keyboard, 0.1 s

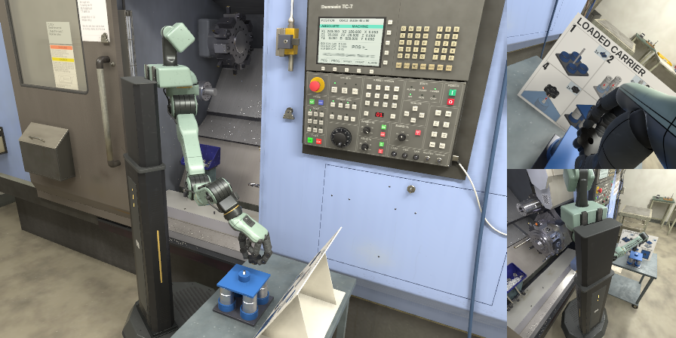R 16 726 1128, 1 100 1, 91 0 -41, 38, tips 19 26 149, 32 84 150, 8 82 149, -13 52 67. Base. Camera 1688, 1 34 94, 100 -2 0

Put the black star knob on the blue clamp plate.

> a9 r3 s7 e1 x15
